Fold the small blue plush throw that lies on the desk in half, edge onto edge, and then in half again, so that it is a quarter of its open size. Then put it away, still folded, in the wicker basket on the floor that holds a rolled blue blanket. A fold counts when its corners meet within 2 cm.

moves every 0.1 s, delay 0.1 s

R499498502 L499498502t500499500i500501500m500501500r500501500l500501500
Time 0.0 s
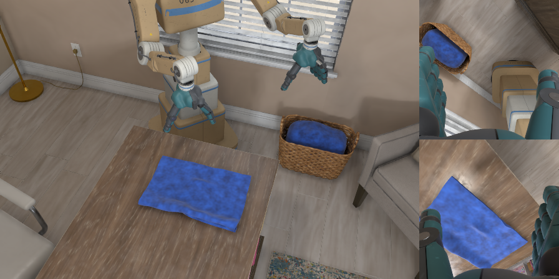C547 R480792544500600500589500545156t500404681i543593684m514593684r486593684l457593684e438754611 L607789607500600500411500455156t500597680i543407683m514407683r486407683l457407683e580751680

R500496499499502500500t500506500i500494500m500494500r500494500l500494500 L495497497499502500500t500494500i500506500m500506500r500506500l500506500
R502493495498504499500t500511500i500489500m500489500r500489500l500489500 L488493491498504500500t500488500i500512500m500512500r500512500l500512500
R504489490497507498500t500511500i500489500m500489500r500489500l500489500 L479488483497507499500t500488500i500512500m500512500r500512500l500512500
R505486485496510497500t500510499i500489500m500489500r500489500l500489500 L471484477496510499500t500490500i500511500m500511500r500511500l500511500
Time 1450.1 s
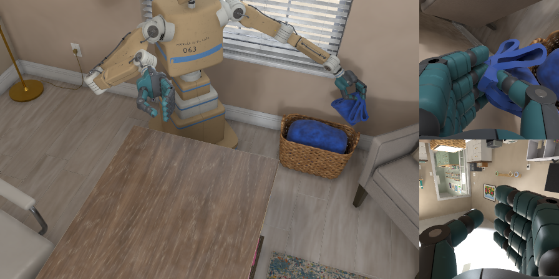C547 R457753517529514405596500530017t500477680i543520684m514520684r486520684l457520684e375790608 L719887694568569475426562474003t500519679i543489683m514489683r486489683l457489683e607817753

L505498505502511500500
L503498506502511500500
L502499505501510500500
L501498503501506500500
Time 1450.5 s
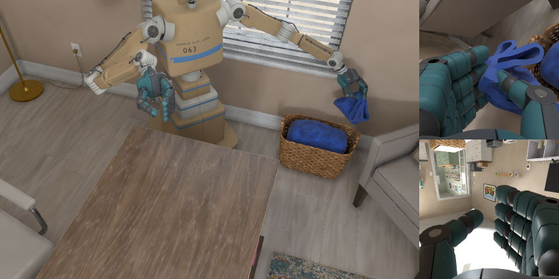C547 R457753517529514405596500530017t500477680i543520684m514520684r486520684l457520684e375790608 L722887695563570466423563488003t500519679i543489683m514489683r486489683l457489683e608815752

hold
hold
hold
hold
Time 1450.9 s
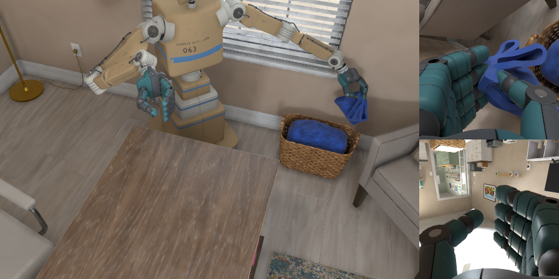C547 R457753517529514405596500529017t500477680i543520684m514520684r486520684l457520684e375790608 L722887696562571466423562489003t500519679i543489683m514489683r486489683l457489683e609815751

hold
L498497500500501499500
L497496500
hold
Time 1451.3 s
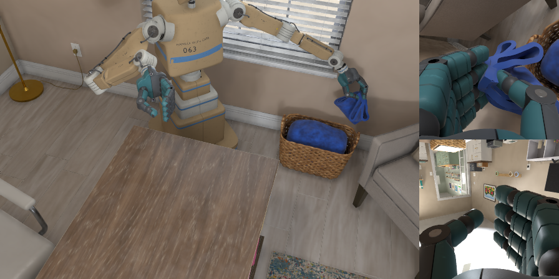C547 R457753517529514405596500530017t500477680i543520684m514520684r486520684l457520684e375790608 L722887695562570465423563490003t500519679i543489683m514489683r486489683l457489683e608815752

hold
hold
hold
hold
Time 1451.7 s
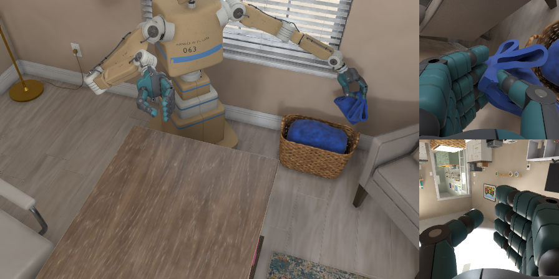C547 R457753517529514405596500530017t500477680i543520684m514520684r486520684l457520684e375790608 L722887695562570465423563490003t500519679i543489683m514489683r486489683l457489683e608815752

hold
hold
hold
hold
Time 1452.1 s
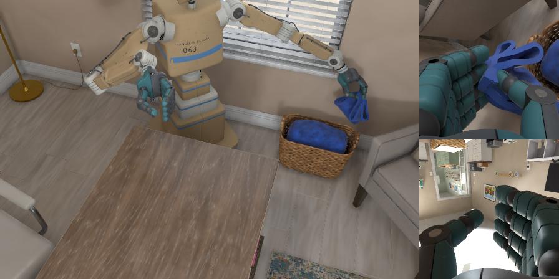C547 R457753517529514405596500530017t500477680i543520684m514520684r486520684l457520684e375790608 L722887695562570465423563490003t500519679i543489683m514489683r486489683l457489683e608815752

hold
hold
hold
hold
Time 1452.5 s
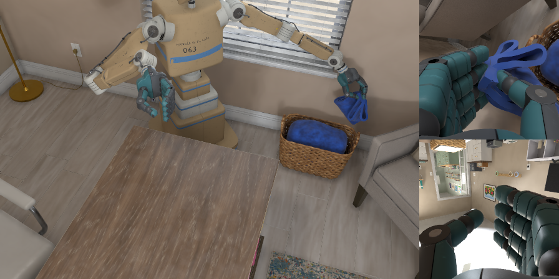C547 R457753517529514405596500530017t500477680i543520684m514520684r486520684l457520684e375790608 L722887695562570465423563490003t500519679i543489683m514489683r486489683l457489683e608815752

hold
hold
hold
hold
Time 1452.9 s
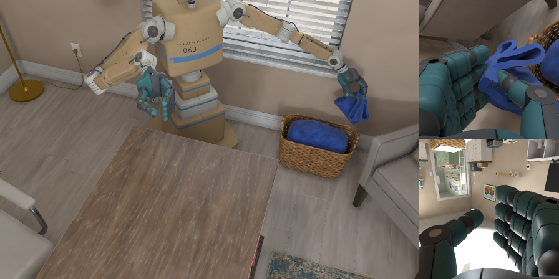C547 R457753517529514405596500530017t500477680i543520684m514520684r486520684l457520684e375790608 L722887695562570465423563490003t500519679i543489683m514489683r486489683l457489683e608815752

hold
hold
hold
hold
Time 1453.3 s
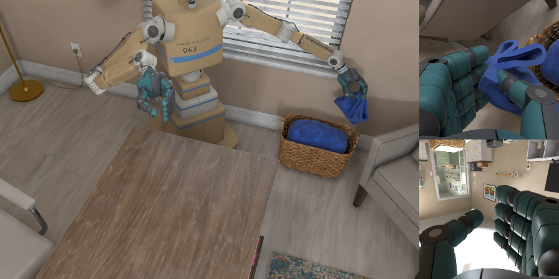C547 R457753517529514405596500530017t500477680i543520684m514520684r486520684l457520684e375790608 L722887695562570465423563490003t500519679i543489683m514489683r486489683l457489683e608815752

hold
hold
hold
hold
